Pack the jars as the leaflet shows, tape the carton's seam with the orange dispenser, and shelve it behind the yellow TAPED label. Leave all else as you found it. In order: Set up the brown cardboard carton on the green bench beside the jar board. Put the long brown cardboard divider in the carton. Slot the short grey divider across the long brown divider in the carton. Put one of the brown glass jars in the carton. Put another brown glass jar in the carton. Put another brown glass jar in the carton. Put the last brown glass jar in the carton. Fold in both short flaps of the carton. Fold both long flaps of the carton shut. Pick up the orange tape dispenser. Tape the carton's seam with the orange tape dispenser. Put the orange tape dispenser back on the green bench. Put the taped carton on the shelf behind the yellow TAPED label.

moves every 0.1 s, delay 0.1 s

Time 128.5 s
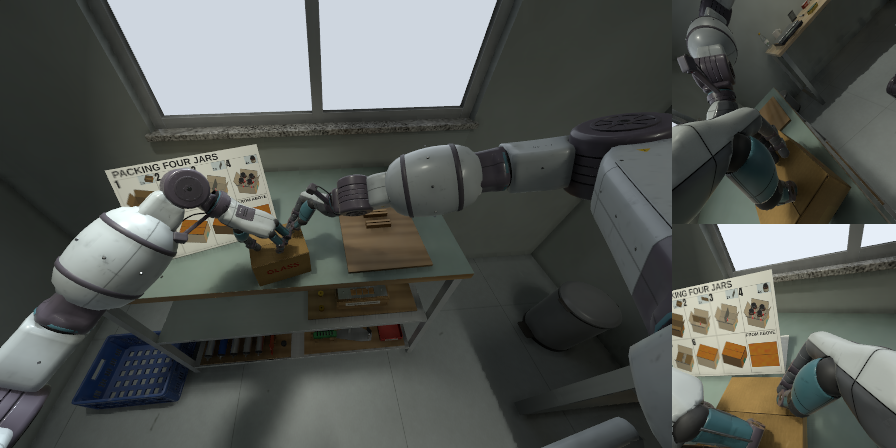C547 R467635377439575477477511597000t520550653i525564655m509555579e612554340 L453634357504598520400504500040t522473653i530412655m506412654e372614259 E486546

hold
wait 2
L500501500
L500501501
hold
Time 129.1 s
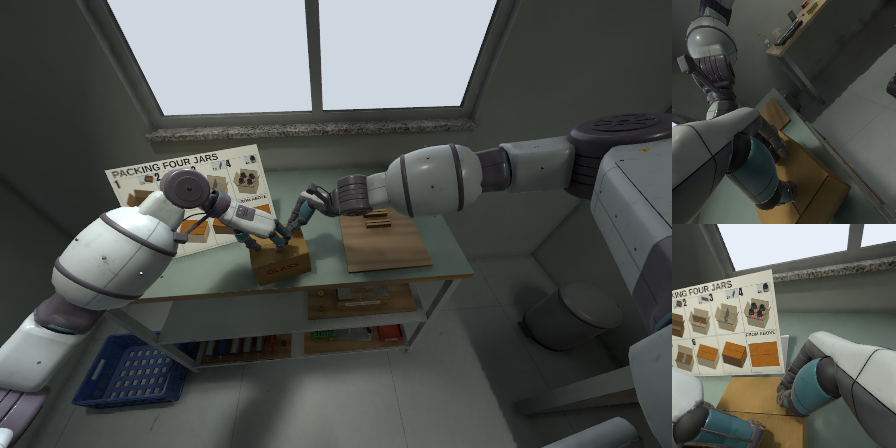C547 R467635377439575477477511597000t520550653i525564655m509555579e612554340 L453634358504598520400504500040t522473653i530412655m506412654e372614259 E486546

hold
Li500501500m500499501
R500499500t503512497i502489496m500500501 L500500500t500497501i500505500m500503501
R500498500t502506498i501495498m500499506 L500498500t500494500i500506500m500506500
R500497501t502497500i500505500m499499511 L500497500t500491500i500506500
R500495501t502499500i500503500m499501509 L499496500t500495500i500506500m500506500
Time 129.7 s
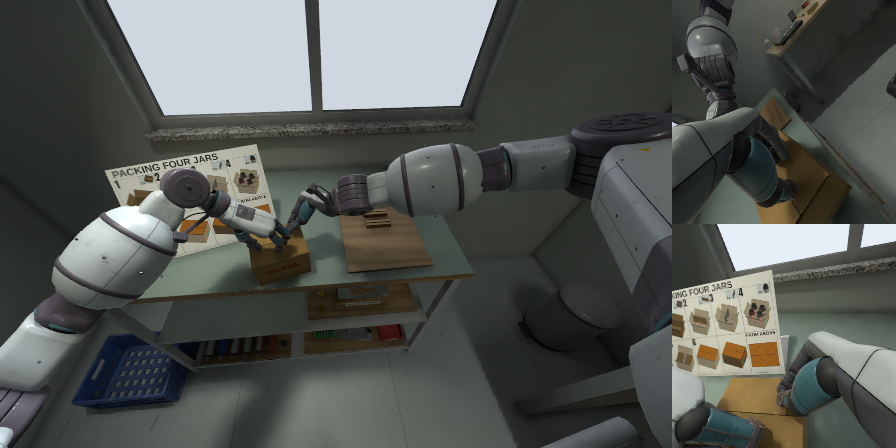C547 R467634377439575477477511597000t520550653i525565655m509554585e612554340 L453634358504598520400504500030t522468653i530418655m506417654e372614259 E486546

R500489501t501496500i499506500m500501508 L499490501t500496500i500506500m500505500
R500481500t501493501i499507500m500500505 L499481501t500497500m500505500
R503472502t500492500i498509500m500499503 L496471499t500496500m500504500
R508465504i499506500e509472496 L492465496t500499500i500502500m500501500
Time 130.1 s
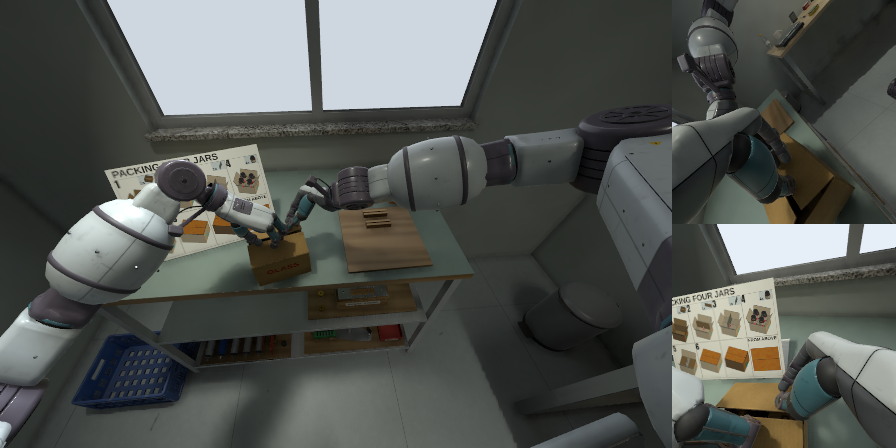C547 R467627378439575477477511597000t521543653i524573655m508555593e614549340 L452626357504598520400504500020t522463653i530423655m506422655e371611261 E486546

R517457505e516465491 L485457493t500495499i500504499m500502499
R522455504t500498500e520465486 L481453492t499498500i500500499m500501500
R517469503e515477489 L486468494t500497499i500502499
Re505490496 L495488498t500501500i500498500
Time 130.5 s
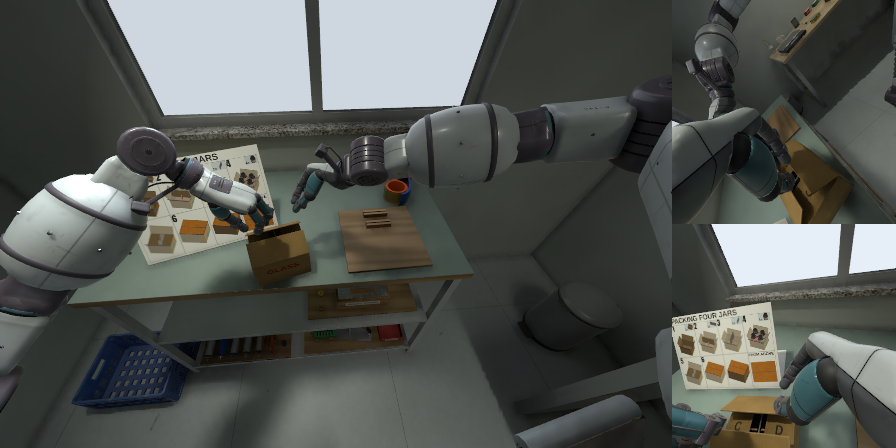C547 R474610381438575477477510597005t521540653i524576655m508554593e620537336 L446609356504598521400504500015t521460653i530425654m506424654e366604263 E486546

Lt500501500
Lt500501501i500498501
hold
hold
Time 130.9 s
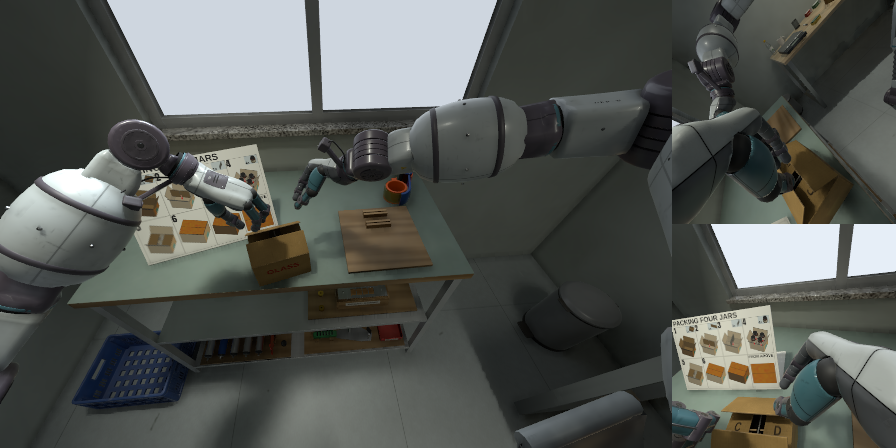C547 R474611380439575476477511597005t521540653i524576655m508554593e621536335 L446610355504598520400504500017t521461653i530424655m506424655e366604262 E486546

hold
R501500499 L500500499
hold
hold
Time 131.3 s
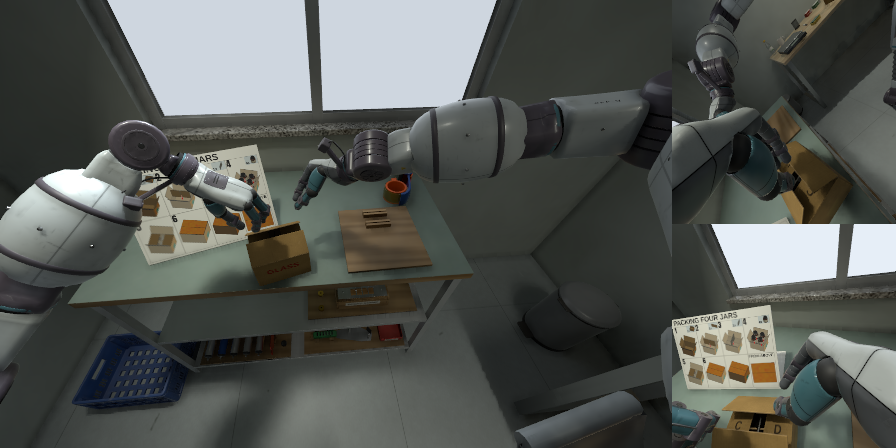C547 R475611380439575477477511597005t521540653i524576655m508554593e621537336 L446610355504598520400504500016t521461654i530423655m506424655e366604262 E486546

hold
hold
Rt500499501i500503501m500500501
Rt500488503i500516503m500501511
Rt500469503i503534503m498518541
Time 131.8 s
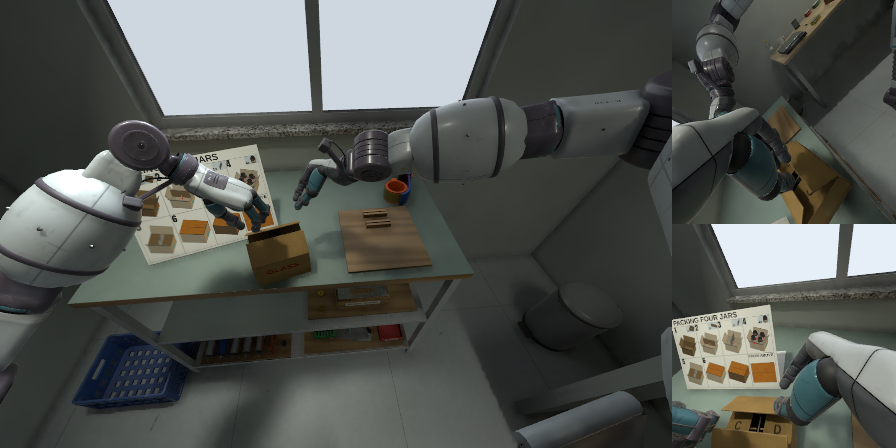C547 R475611380439575477477511597006t521539653i524577655m508554594e621537336 L446609355504598520400504500016t521461654i530423655m506424655e366604263 E486546

Rt500457500i506541500m497545557
Rt501461497i506535496m501571547
Rt501473495i508523495m502553522
Rm503531503
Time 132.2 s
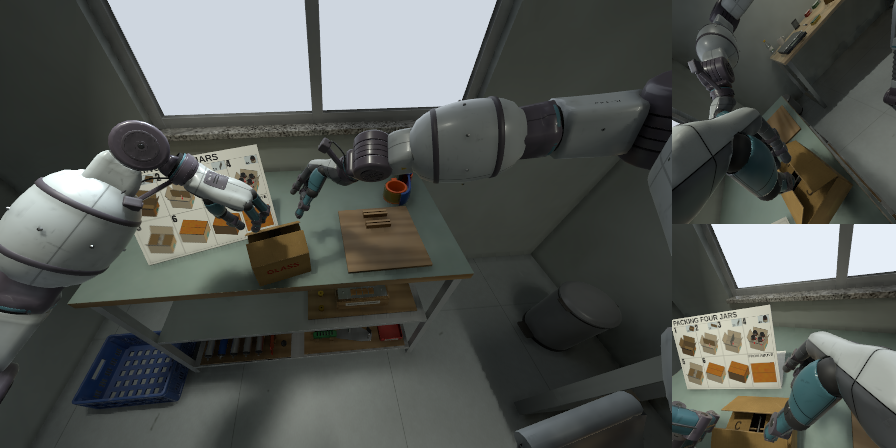C547 R475611380439575477477511597108t522492654i530625655m508617655e621537336 L446610355504598520400504500016t521461654i530423655m506424655e366604262 E486546

Rt500494498m501514499
Ri501501500
hold
hold
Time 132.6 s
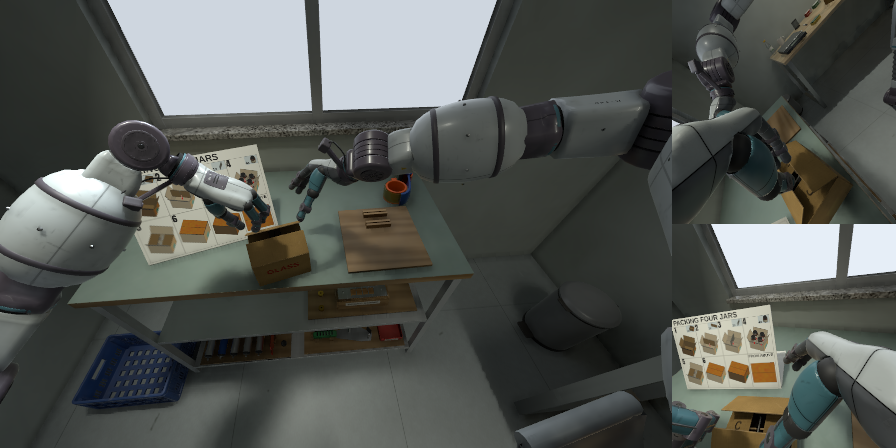C547 R475611380439575477477511597119t522486652i534630653m509630654e621537336 L446610355504598520400504500016t521461654i530423655m506424655e366604262 E486546

R518504512497511496500t500503501i500497501m500497500
R536509524494521493500t500506502i500496501m500497500e510500493
R546511530493525491500i500494501m500494501e510497493
R546511531494526490500t500506501i500498500m500499500e505495496
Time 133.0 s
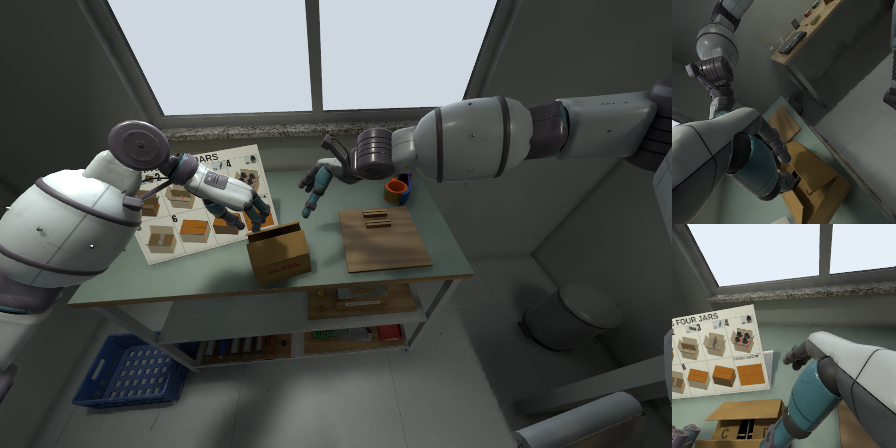C547 R484613387440578484497518598117t522490653i534626655m509628654e624536334 L446610355504598520400504500016t521461654i530423655m506424655e366604262 E486546

R545511531494526490500t500508502i500498501m500497501e502495499
R544510531493526490500t500502500i500498500m500498500e498494501
R545511531493526489500t500503499i500495500m500495500e495495503
R545507532494526489500t500502499i500495499m500494500e491492505
